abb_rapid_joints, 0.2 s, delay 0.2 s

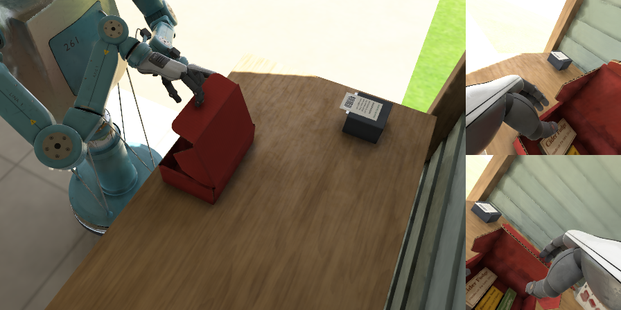R joints 63 17 -69 127 3 -112 71, 470 -34 1026, 38 -1 -93, 93 -2 38, 54, tips 15 13 125, 21 81 126, 4 82 126. L joints 19 22 -50 122 -25 -82 143, 482 90 898, 69 -54 -48, -47 -84 26, 34, tips 15 -22 124, 21 -71 125, 4 -71 125. Torso joints 312. Base. Camera 854 -567 1689, -26 52 -81, 90 43 0
T_ROB_R: MoveAbsJ [62.9,16.6,-69.0,127.5,2.6,-111.6,71.4], vmax, fine, tool0;
T_ROB_R: g_MoveTo 54.0;
T_ROB_R: Set_thumb [14.9,12.5,124.7];
T_ROB_R: Set_index [21.0,81.4,125.6];
T_ROB_R: Set_middle [4.1,81.6,125.5];
T_ROB_L: MoveAbsJ [19.0,22.0,-50.4,121.9,-25.4,-81.6,142.9], vmax, fine, tool0;
T_ROB_L: g_MoveTo 34.3;
T_ROB_L: Set_thumb [15.1,-22.0,124.2];
T_ROB_L: Set_index [21.3,-71.3,125.1];
T_ROB_L: Set_middle [4.2,-71.5,125.1];
Set_torso [312.1];
Set_base [0.0,0.0,0.0];

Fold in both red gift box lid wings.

T_ROB_R: MoveAbsJ [62.2,15.9,-70.1,125.5,1.4,-110.8,71.8], vmax, fine, tool0;
T_ROB_R: g_MoveTo 54.1;
T_ROB_R: Set_thumb [15.0,12.2,124.7];
T_ROB_R: Set_index [21.0,81.2,125.6];
T_ROB_R: Set_middle [4.2,81.5,125.5];
T_ROB_L: MoveAbsJ [15.1,26.0,-50.1,128.1,-26.0,-82.7,143.1], vmax, fine, tool0;
T_ROB_L: g_MoveTo 34.7;
T_ROB_L: Set_thumb [15.1,-21.8,124.3];
T_ROB_L: Set_index [21.4,-71.3,125.1];
T_ROB_L: Set_middle [4.2,-71.5,125.0];
Set_base [0.1,0.1,0.0];
